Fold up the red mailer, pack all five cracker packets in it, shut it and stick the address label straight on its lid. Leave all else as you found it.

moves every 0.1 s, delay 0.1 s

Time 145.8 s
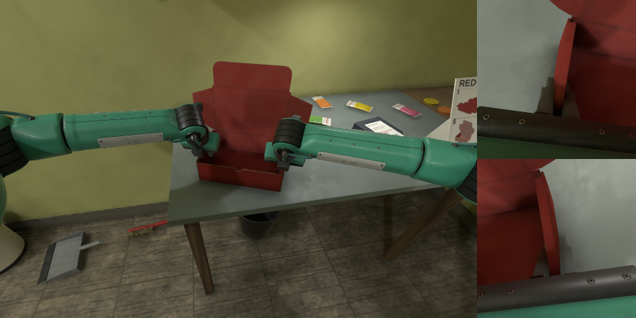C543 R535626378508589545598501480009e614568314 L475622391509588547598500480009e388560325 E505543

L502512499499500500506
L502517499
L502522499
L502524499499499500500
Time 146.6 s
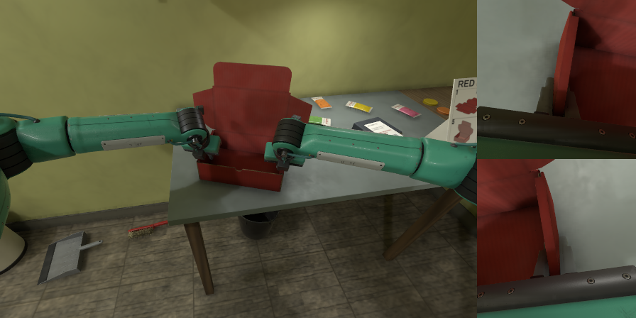C543 R535626379508589545598501480009e614569315 L475625392509588546598500480009e389562326 E505543

hold
R502509500501500499514 L502517500500499500515
R502505500501500499511 L502509500500499500511
R502497500501500499529 L502498500501500500532
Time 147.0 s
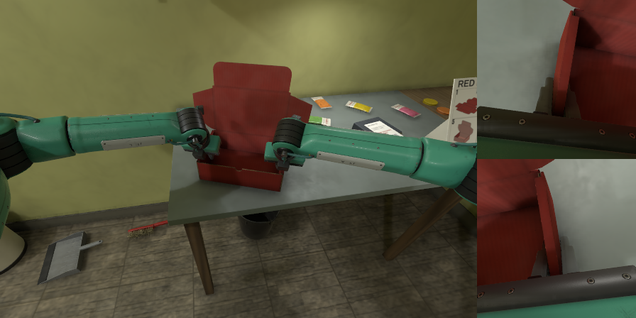C543 R535626378508589544598501481020e614568315 L475625391509589544598500480021e389562325 E505543

R501478502501500499500 L502477501501499500500e499486500
R499457502500500500529 L501457499499499500530
R496447495498500501500 L501447493498500500500
R495450490496500501508 L499450489497500501509
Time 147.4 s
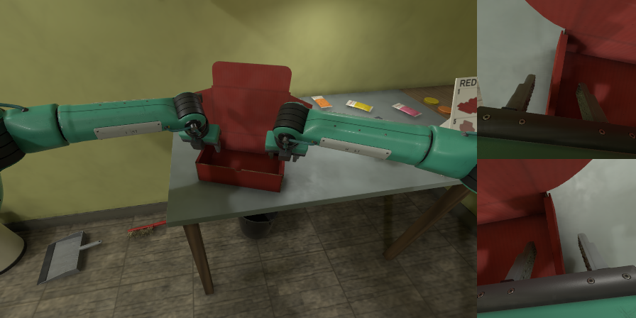C543 R534611377508590543598500481062e614561314 L475611389509590543598500480061e388554324 E505543

R496460489495500501500 L499460489495500501500
R498472489495500501500 L499473489494500501500
R499486493 L499486493
R500495497499500500500
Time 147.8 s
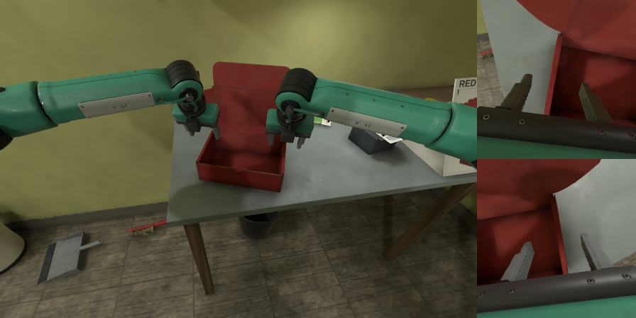C543 R533599374507593537598500481070e614554314 L475598385508593537598500481070e387548323 E505543

L500500498
hold
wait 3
R500500498 L500499498
hold
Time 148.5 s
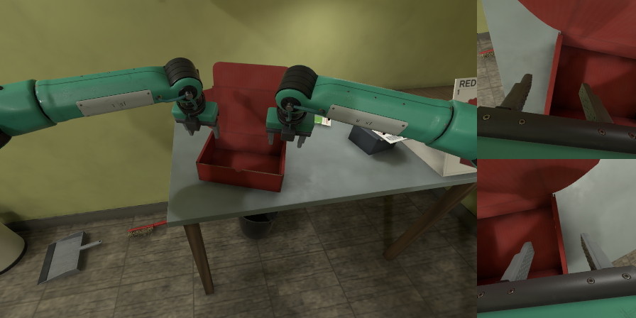C543 R533599373507593537598500481070e614554314 L475598385508593537598500481070e387548323 E505543

hold
hold
R501499499 L501499499
R501495499e499496501 L501495499e502495501
R500489499e499491501 L500489499e502489501
